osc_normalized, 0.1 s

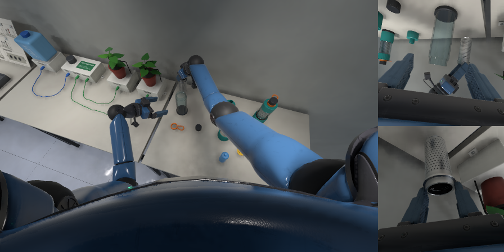R 774 -12 158, 48 29 -83, -53 85 0, 48. L 558 115 176, 46 -73 -50, 85 53 0, 94. Base. Camera 93 -4 850, 44 -3 -90, -7 -100 0

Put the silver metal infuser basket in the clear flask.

[-0.022, 0.005, 0.095, 0.000, 0.000, 0.000, 0.19, 0.000, 0.000, 0.000, 0.000, 0.000, 0.000, -1.00, 0.000, 0.000, 0.000]
